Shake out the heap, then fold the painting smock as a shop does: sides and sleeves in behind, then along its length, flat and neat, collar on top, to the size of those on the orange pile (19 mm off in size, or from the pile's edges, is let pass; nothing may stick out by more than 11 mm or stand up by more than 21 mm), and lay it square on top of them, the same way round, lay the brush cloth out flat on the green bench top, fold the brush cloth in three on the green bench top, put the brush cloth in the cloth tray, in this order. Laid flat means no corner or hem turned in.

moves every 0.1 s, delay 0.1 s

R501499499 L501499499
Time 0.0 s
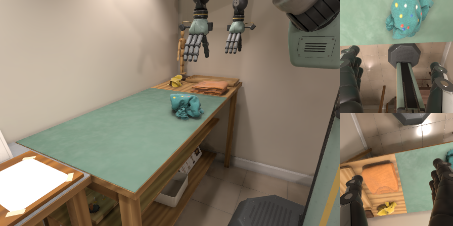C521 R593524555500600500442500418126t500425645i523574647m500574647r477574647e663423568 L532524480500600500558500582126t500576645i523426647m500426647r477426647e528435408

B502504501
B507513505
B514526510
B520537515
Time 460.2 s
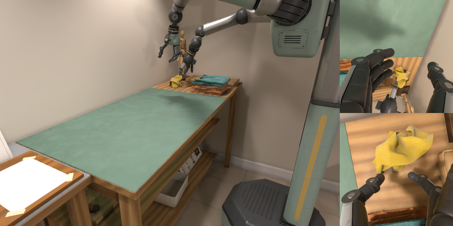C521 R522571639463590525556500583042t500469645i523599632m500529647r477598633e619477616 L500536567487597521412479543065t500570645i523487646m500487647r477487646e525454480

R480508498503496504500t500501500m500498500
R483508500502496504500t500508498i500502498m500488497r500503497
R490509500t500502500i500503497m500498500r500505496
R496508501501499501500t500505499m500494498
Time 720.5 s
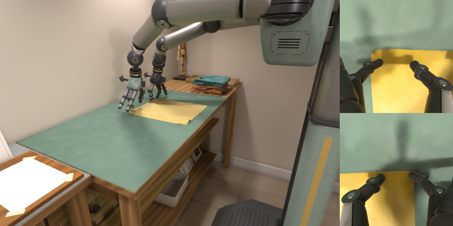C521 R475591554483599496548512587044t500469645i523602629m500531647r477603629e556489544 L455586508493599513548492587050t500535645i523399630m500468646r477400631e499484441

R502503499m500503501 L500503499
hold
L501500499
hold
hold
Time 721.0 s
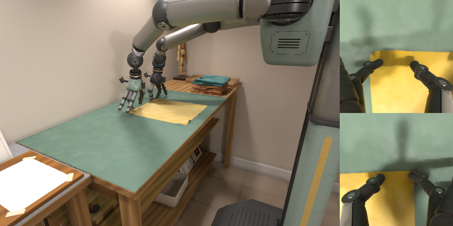C521 R475591554483599496548512587044t500469645i523602629m500530647r477603629e556489544 L455587508493599513548492587050t500535645i523399630m500468646r477400631e499486441

Rm500502501
hold
hold
L501500499
Rm500501501
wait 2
Rm500501501 L500501497
L498503495
Rm500501501 L498504494
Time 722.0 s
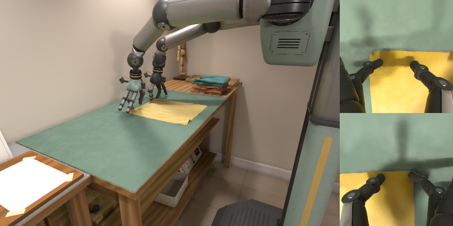C521 R475591554483599496548512587043t500469645i523602629m500530647r477603629e556489544 L455588508493599513548492587050t500535645i523399630m500468646r477400631e499486441

L498504494
Rm500500501 L498503495
L498501497
L498500498
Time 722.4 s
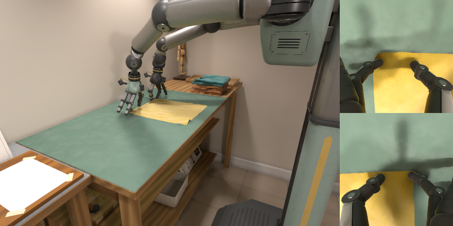C521 R475591554483599496548512587043t500469645i523602629m500530647r477603629e556489544 L454590506493599513548492587050t500535645i523399630m500468646r477400631e499487440

L499501498
L499501498
L499501498
L499501498
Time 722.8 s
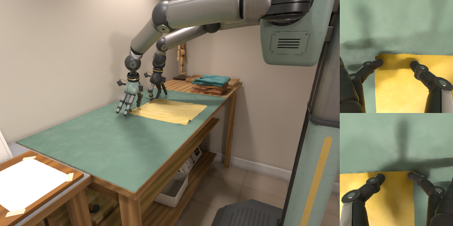C521 R475591554483599496548512587042t500469645i523602629m500529647r477603629e556489544 L453590506493599513548492587050t500535645i523399630m500468646r477400631e499488441

L498501497
hold
Rm500501500 L499500498
L499501498
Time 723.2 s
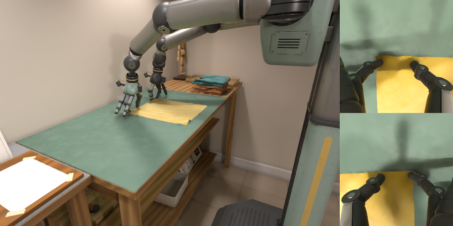C521 R475591554483599496548512587042t500469645i523602629m500529647r477603629e556489544 L451591505493599513548492587050t500535645i523399630m500468646r477400631e499489441

L499501498
L499500497
L499500497
L498500497
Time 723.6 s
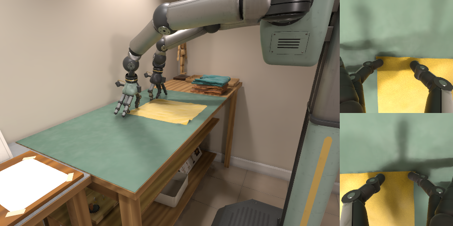C521 R475592554483599496548512587042t500469645i523602629m500529646r477603629e556489544 L450591505493599513548492587050t500535645i523399630m500468646r477400631e500489441

L499500498m500499501
Rm500500501 Lm500498501
hold
hold
R502501498 L501500498
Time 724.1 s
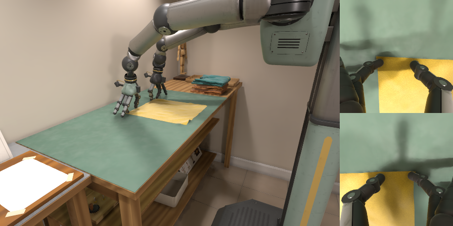C521 R475592554483599496548512587042t500469645i523602629m500529646r477603629e556489544 L449591505493599513548492587049t500535645i523399630m500468647r477400631e500490442

R502498498 L501497498
R502494498m500500501 L501493499m500497501
R501490499 L501490499m500499500
R502488500 L501490498
R502489500 L501490497m500501499
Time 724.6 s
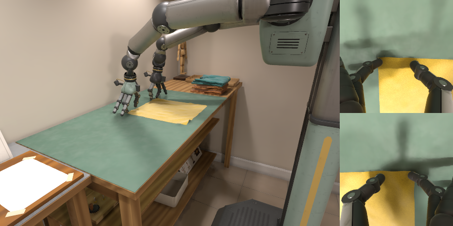C521 R475590554483598495548512587043t500469645i523602629m500529647r477603629e557487545 L449589505493599513548492587051t500535645i523399630m500466647r477400631e499488441

R502489499m500500499 L502491498
R503487498502500499500 L503489498499500501500
R505485497504500498500 L505485498498500502500
R505484496505500498500 L506481498497500502500
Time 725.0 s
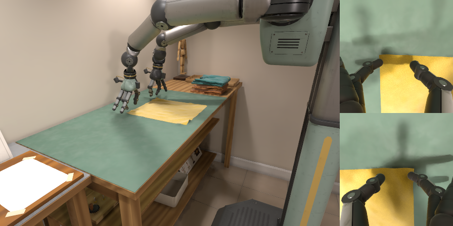C521 R475586554483599496548512587042t500469645i523602629m500529647r477603629e557484546 L449586504493599513548492587050t500535645i523399630m500467646r477400631e498485440

R505484496505500498500 L506482498497500502500
R505484496505500498500 L505482499497500503500
R505485497505500498500 L505485498497500502500
R504490498 L504490499498500501500
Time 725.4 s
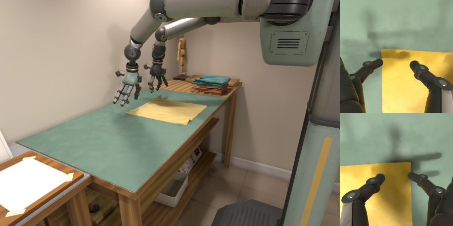C521 R477578553487599504548503588042t500469645i523602629m500529646r477603629e557478546 L451578504489599508548498588050t500535645i523399630m500467646r477400631e498478439

hold
hold
hold
hold
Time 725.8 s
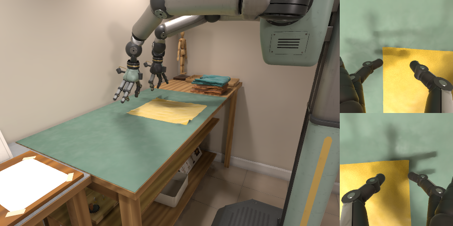C521 R478576553488599506548500588042t500469645i523602629m500529646r477603629e557476545 L451575504488599506548500588050t500535645i523399630m500467646r477400631e499477440

L502499498
hold
hold
hold
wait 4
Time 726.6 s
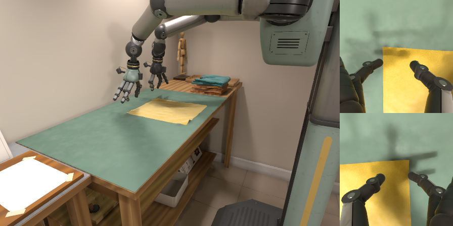C521 R477576553488599506548500588042t500469645i523602629m500529646r477603629e557476545 L451575504488599506548500588050t500535645i523399630m500467646r477400631e498476440

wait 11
R501508500 L501508499t500498500m500501500r500497498
R501517500500500499500 L501516499500500499500t500499500
R501520499 L500520498499500498500t500492498i500500499m500511498r500499499
R500519499499500499500 L499519498t500498500i500499499m500501500r500499499
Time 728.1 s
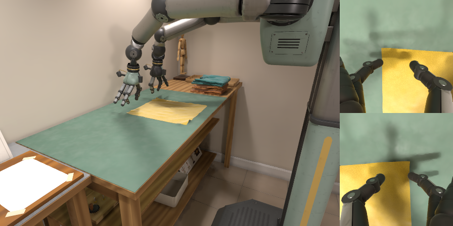C521 R477581553489599506548500588042t500469645i523602629m500529646r477603629e556479544 L451580504489599506548500588049t500534645i523399630m500468646r477398630e499479441

R500518500 L500519498t500499500m500501500
R500517499500500499500 L500518498500500499500t500491499i500499499m500511498r500502502
R501513500500500499500 L500514497t500499500i500496496m500500501r500499499
R502509499 L501509498
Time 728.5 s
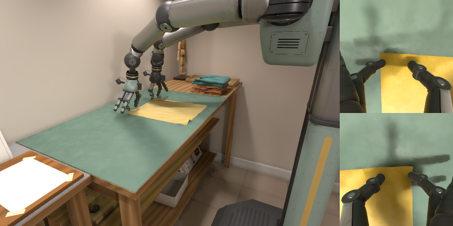C521 R477589553491599505548500588042t500469645i523602629m500529646r477603629e553486539 L450589504491599505548500588035t500529644i523401632m500476645r477398630e502487445

R502507500 L502507497i500496496r500499499
R502507498 L503506498r500498498e508515508
L502504498m500499500
hold
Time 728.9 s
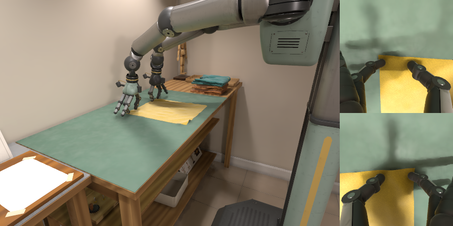C521 R476592553491599505548500588043t500469645i523602629m500529646r477603629e552490536 L450592504491599505548500588040t500530645i523401632m500472646r477399631e504491447

Lm500499500
Rm500500501
R502501499t500501501m500499501 Lt500499500i500497497m500501500r500498498
R502501498t500504500m500496500 L503501499t500496501m500504501
R501502497 L504501500
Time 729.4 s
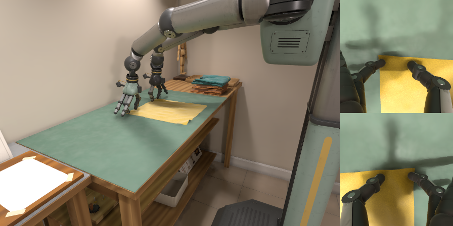C521 R476592553491599505548500588042t500469645i523602629m500529646r477603629e552490536 L450592504491599505548500588040t500530645i523401633m500472646r477399631e505492448

R501502496t500505500m500495500 L505502502t500496500
R501502496t500505500 L505502502t500495500i500496496m500505500
R501502496m500496500 L505502502t500494500m500506500
R501502496t500504500m500496500 L505502502
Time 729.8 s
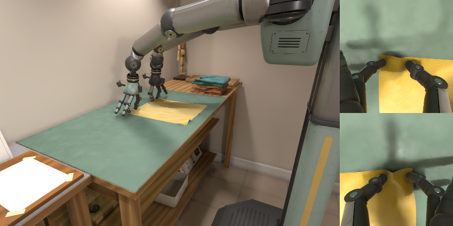C521 R476592552490599505548500588033t500475645i523602629m500525646r477603629e552490535 L451592505490599505548500588033t500525645i523402633m500474647r477400631e506493449

R501502497t500504500 L504502502t500495500m500505500
R501502497t500504501m500496501 L504501501t500495500m500505500
R501502496t500504501 L505501501t500495500m500505500
Rt500504501m500496501 L504501501t500495500m500505500
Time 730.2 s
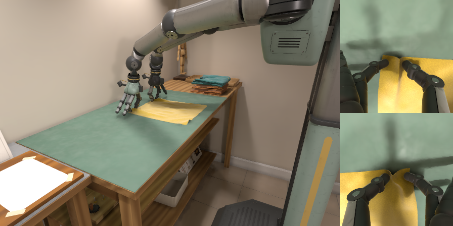C521 R475592550491599505548500588024t500479645i523602629m500521646r477603629e551491534 L451592506491599505548500588022t500519645i523402633m500479647r477400631e507493450

R502502498t500504500m500495500 Lt500495500m500505500
Rt500505500m500495500 L503501499t500496500m500505500
Rt500505500m500495500 Lt500495500m500505500
Rt500505500m500495500 Lm500505500
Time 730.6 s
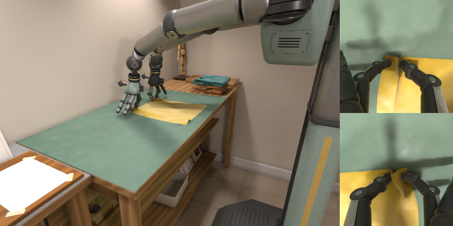C521 R475592550490599504548501588016t500483645i523602629m500516646r477603629e551491533 L452592507491599506548500588013t500514645i523402633m500484647r477400631e507493451

Rt500505500m500495500 Lt500495500m500505500
Rt500506500m500495500 Lt500495500m500505500
Rm500495500 Lt500495500m500505500
Rt500506500m500495500 Lt500495500m500505500
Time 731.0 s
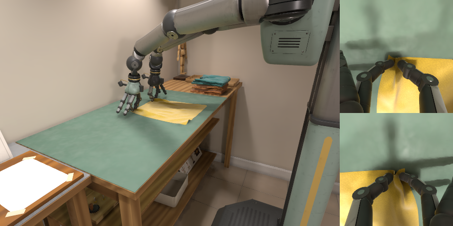C521 R475592550490599504548501588008t500486645i523602629m500512647r477603629e551490533 L452592507491599506548499588004t500510645i523402633m500489647r477400631e507493451

Rt500506500m500494500 Lt500495500m500506500
Rt500506500m500494500 L502502497499500500500t500494499m500506499
Rt500507499m500494499 Lt500497499m500503499
Rt500508499m500493499 Lt500486493i500497497m500520490r500499499
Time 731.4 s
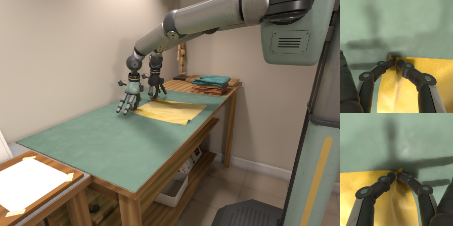C521 R475592549490599504548501588001t500489646i523602629m500508647r477603629e551490533 L452592507491599505548500588002t500510646i523402633m500490648r477400631e508494451

Rt500504498m500496498 Lt500476486i500500499m500535478r500502502
Rt500516492i500497503m500478488r500497502 Lt500469480i500503502m500543467r500505504
Rt500527484i500494505m500463475r500494505 Li500504503m500543468r500507505
R504503501t500533479i500494505m500456466r500494505 Li500504503r500507505
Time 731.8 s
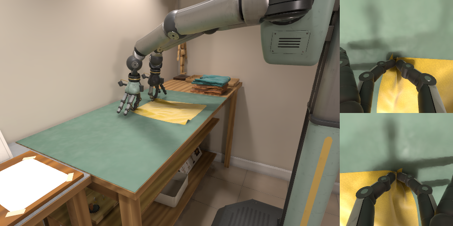C521 R475592549490599504548501588000t500490646i523602630m500507648r477602630e551490533 L452592507491599505548500588000t500508645i523406636m500491647r477402633e508494452

R505500501502501501500i500494505r500494505 L502499495500500502500r500507505
R505496500503501503500i500494505r500494505e506496516 L502494496501500504500i500501500r500507504
R505492499504500503500i500494505r500493505 L502491496501500505500r500507504
R505489499504500503500i500494504r500493504 L503489496501500505500r500505503
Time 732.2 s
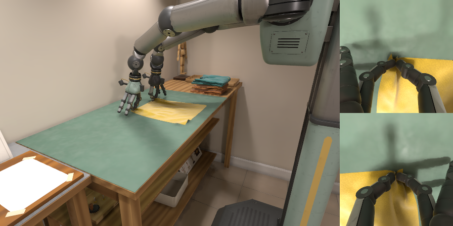C521 R475591550487599507549500587000t500490646i523594636m500507647r477594636e553489537 L452591507487599506548501588000t500508645i523412641m500492647r477412640e504491447

R504488499503500504500r500493504 L503488497502500505500t500473483i500498499m500539472r500506503
R505489499503500505500i500497502r500493504 L503489496502500505500t500471482m500541470r500506503
R507489497505500507500i500496503r500493504 L506489495503500508500t500470481m500542468r500504502
R510488496507499509500i500495503r500493504 L509488494504500511500r500504502
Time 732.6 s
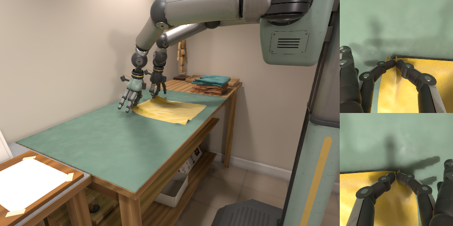C521 R476587549481597512548499587000t500490646i523589640m500506647r477586641e557483545 L453586506479597509548502588000t500508645i523413641m500492647r477419644e498485440

R511487495508499511500i500498501 L511486493505500513500
R512487495508500512500i500501499r500496502 L511486493506501513500
R512487495508500512500i500499500 L511487494506501513500
R511488495508500511500 L510488494505500513500
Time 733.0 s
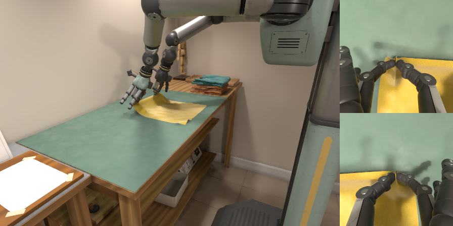C521 R480581547465591523548496588000t500490646i523586641m500506647r477580645e564478555 L457580504461591517549504587000t500508645i523412641m500492647r477422645e493478428

R511490495508500510500i500496502 L511491494504500511500
R513493494507499509500i500496502r500499500 L512494493504501510500
R514495493507499509500i500496502 L513495492505501511500
R514494493506499509500 L513495492505501511500
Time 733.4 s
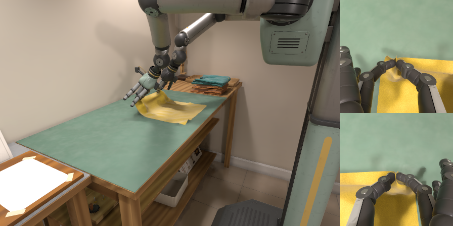C521 R485577544451581532548494587000t500490646i523582643m500506647r477578645e568475559 L462577502447581524548506587000t500508645i523412641m500492647r477422645e491476423

R514494494506499510500i500497501 L512495492504500511500
R513494494507499510500 L512495492504500511500
R513495494507500509500i500498501 L513496492504501511500
R514496494507500509500 L513496492504501511500
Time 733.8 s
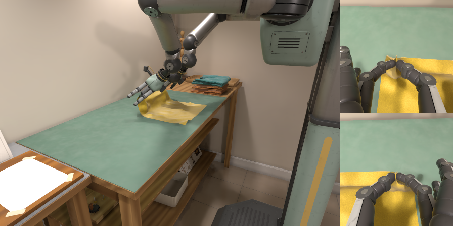C521 R490574542441571538548493588000t500490646i523579645m500506647r477578645e570475561 L466575499436571529548507587000t500508645i523412641m500492647r477422645e491476422

R516500492508499510500 L515499491504501511500
R517504492508499510500i500499500 L517503490505501512500
R518505492508499510500 L518505490505500512500
R519506491508499511500 L518506490504501512500
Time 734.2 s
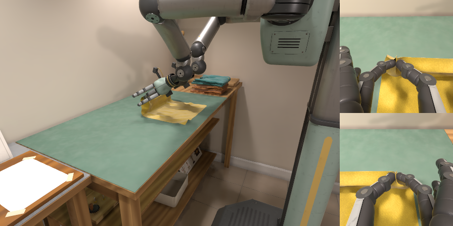C521 R496574538430555545548490587000t500490646i523578645m500506647r477578645e569479560 L473574495425555536548509587000t500508645i523412641m500492647r477422645e491480425

R519506491508499511500 L518505491504501513500e504551493
R519506491508499510500 L518506491505501512500e505560481
R516508491506499508500 L516508489504500510500e506546482
R514510493505499506500 L514509491503500508500
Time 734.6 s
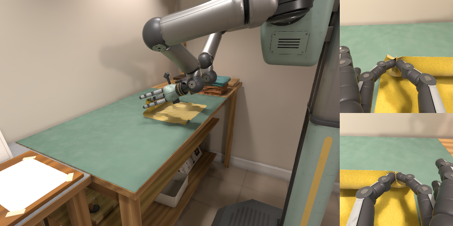C521 R504576535422539548548488587000t500490646i523577645m500506647r477578645e569492560 L481577492418539541548511587000t500508645i523412641m500491647r477422645e493501421

R513510494505499506500 L514510492503501507500
R514512495504500506500 L513511493503501507500
R513511495504500506500 L512510493502500507500
R511510495504499505500 L511509494502500506500
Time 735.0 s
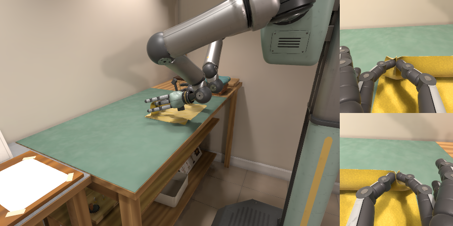C521 R510580532418528550548487587000t500490646i523577645m500506647r477578645e568500556 L486581489414528543548513587000t500508645i523412641m500491647r477422645e496512419

R506505496 L507505496
R503502498 L502501498500500502500
L500500499500500501500
hold
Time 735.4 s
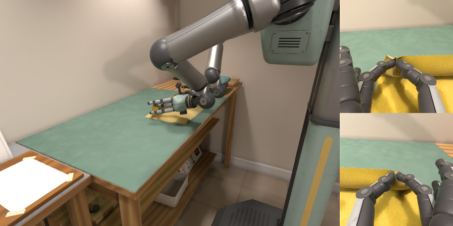C521 R512582531416524549547486587000t500490646i523577645m500506647r477578645e568504554 L489583488413524544548514587000t500508645i523412641m500491647r477422645e498516419

hold
hold
hold
hold
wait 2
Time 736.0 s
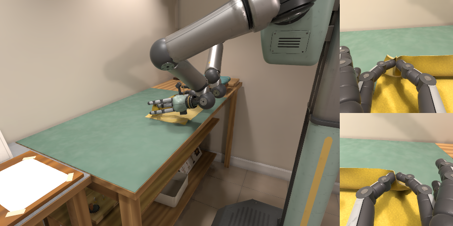C521 R512582531416524549548486587000t500490646i523577645m500506647r477578645e568504554 L489583488413523544548513587000t500508645i523412641m500491647r477422645e498516419

hold
hold
hold
hold
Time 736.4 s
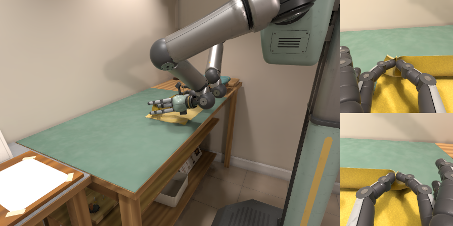C521 R512583531417524549548486587000t500491646i523577645m500506647r477578645e568504554 L489583488413524544548513587000t500508645i523412641m500491647r477422645e498516419

hold
R501500500
hold
hold
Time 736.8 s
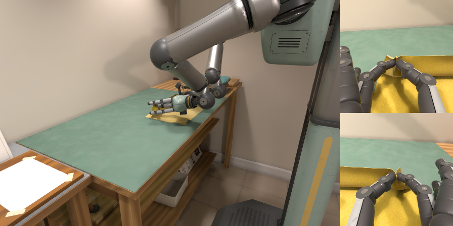C521 R512583530416524549547486587000t500491646i523577645m500506647r477578645e568504554 L489583488413524544548513587000t500508645i523412641m500491647r477422645e498516419

hold
L501499499
hold
R500500502
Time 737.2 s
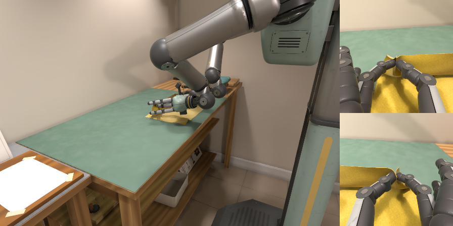C521 R512582529416524549547486587000t500491645i523577645m500506647r477578645e569505555 L488583488413524544548513587000t500508645i523412641m500491647r477422645e498516419

hold
hold
R501500500
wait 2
R503502498 L503501498
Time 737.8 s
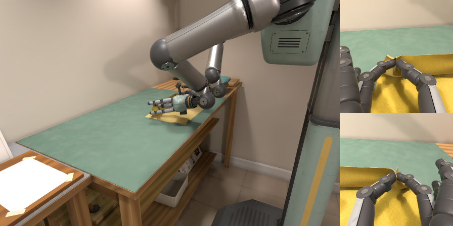C521 R512582530417524549548486587000t500492645i523577645m500505647r477578645e568504555 L489583488413524544548513587000t500508645i523412641m500491647r477422645e498516419

R506503497500500499500 L505503496499500499500
R507504497 L506503496
R507504497499500498500 L506503496499499499500
R507504497 L506504496499499498500
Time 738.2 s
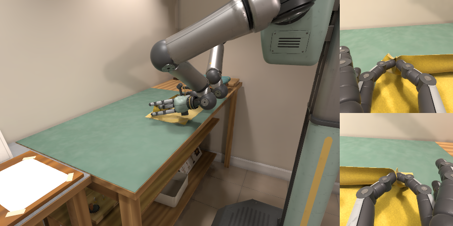C521 R514584529417525549547486587000t500492645i523577645m500505647r477578645e569506555 L490584487414525544548514587000t500508645i523412641m500491647r477422645e498517418

R506504497499501498500 L506505496
R506504497499501498500 L506504495499500498500
R507503497499501498500 L506504495499500497500
R507503497499500497500 L506504496498499497500
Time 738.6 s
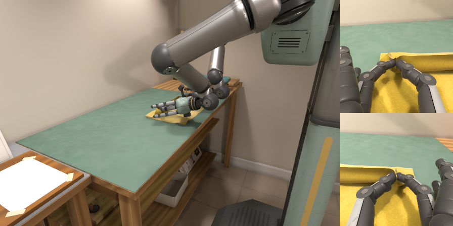C521 R516585528418528549547486587000t500492645i523577645m500505647r477578645e570507555 L493586486414528543548513587000t500508645i523412641m500491647r477422645e499519417

R507504497498500497500 L507503496498499498500
R506504497498501497500 L506502496499500498500
R505503497 L505502496499500498500
R503502499 L503501498
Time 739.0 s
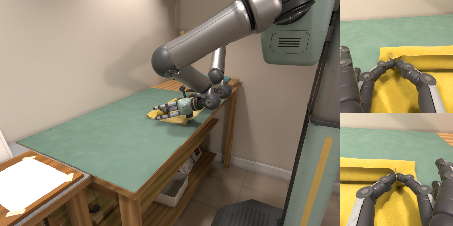C521 R519587526419533549547487587000t500492645i523577645m500505647r477578645e572509556 L495588484415532542548513587000t500508645i523412641m500491647r477422645e499521415

R502501500500500499500
hold
hold
R501499501t500529482i500501500m500459469 L500499497t500471482i500499499m500541470
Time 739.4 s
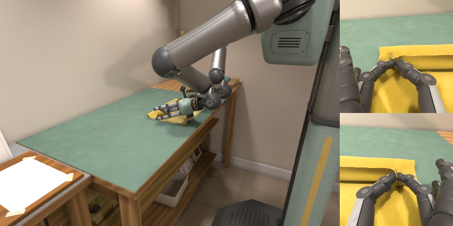C521 R519588526419534549547486587000t500492645i523577645m500505647r477578645e572509556 L496588484415533542548513587000t500508645i523412641m500491647r477422645e499521415

R502499502t500517490i500508496m500473482r500507496 L500499496t500484490i500496497m500528482r500493496
R502499502501500501500t500494498i500517491m500502496r500514492 L499499496500500501500t500507498i500489492m500500496r500486492
R503499503t500479500i500515491m500522500r500521487 L499499496t500521500i500488491m500481500r500478486
R504499503501501501500t500477500i500513491m500525500r500516490 L500499496501500501500t500523500m500476500r500482487
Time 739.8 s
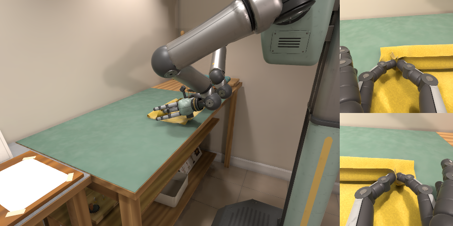C521 R519587527419533549547486587000t500489644i523589640m500507646r477586640e572509556 L495588483415533542548514587000t500511644i523408638m500493645r477413641e499521414

R505499501t500479500i500510492m500524501r500510493 L502498496501500501500t500519501i500495496m500479502r500488491
R505499500500500501500t500490500i500509493m500510500r500506495 L503498496t500509500i500496497m500491500
R505499499t500497500i500506495 L503499496500500501500i500496497m500498500r500496496
R504499499m500499500 L503499496i500496496r500498498
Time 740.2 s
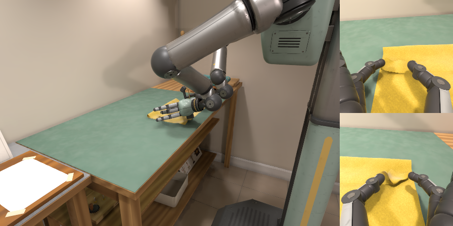C521 R521587528419531549548486587044t500468645i523601630m500530646r477600631e573510557 L496588482415531542548513587042t500531645i523402633m500471646r477399631e499521413

R505499500t500501500 L503498496r500498498
R508497498 L506497495500500499500i500497497r500497497
R511496495498500499500 L509496493500499498500
R512495494497500498500 L512495493500499497500
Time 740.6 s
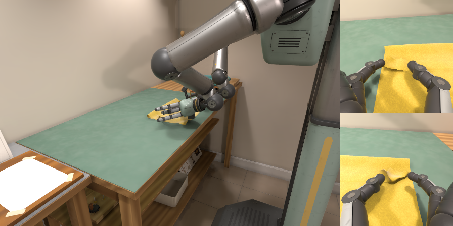C521 R523587527419531549547486587043t500469645i523602629m500529646r477602629e574510558 L497587480415531542548513587042t500531645i523398630m500471646r477400631e499522411

R511495494498500498500 L512494493500500496500
R511495495498501498500 L511494493500500496500
R512495495498501497500 L510495493499500497500
R512494495497500497500 L511495494499500497500
